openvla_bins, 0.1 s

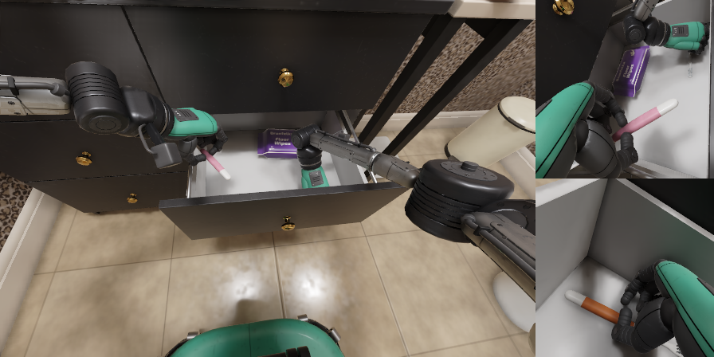R 168 64 658, 15 48 87, 21 84 -50, 0, tips 18 37 102, 18 60 115, 6 44 68, -10 40 60, -21 40 54. L -131 -49 447, -8 49 87, -71 58 -40, 2, tips 18 -34 107, 19 -56 108, 7 -45 63, -10 -43 56, -22 -41 51. Base. Head -8 30. Camera 975, 7 -50 -86

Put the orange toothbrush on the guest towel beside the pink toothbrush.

128 128 128 128 128 128 20 128 120 132 127 138 127 128 128 134 128 128 131 128 128 130 128 128 128 128 128 128 0 128 128 128 128 128 128 128 128 128 128 128 128 128 128 128 128 128 128 128 128
